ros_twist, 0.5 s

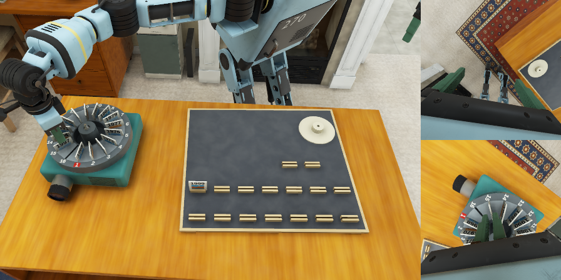R 80 -851 149, 0 0 -100, -99 -12 0, 10. L 407 145 284, 0 0 -100, 0 -100 0, 110. Base. Camera 736 -804 818, -50 34 -80, 56 83 0

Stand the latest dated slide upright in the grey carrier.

right_twist: {linear: {x: 0.100, y: 0.093, z: 0.059}, angular: {x: -0.01, y: 0.00, z: -0.25}}
right_gripper: {position: 0.018}
left_twist: {linear: {x: 0.000, y: 0.000, z: 0.000}, angular: {x: 0.00, y: 0.00, z: 0.00}}
left_gripper: {position: 0.110}
cmd_vel: {linear: {x: 0.000, y: 0.000}, angular: {z: 0.000}}
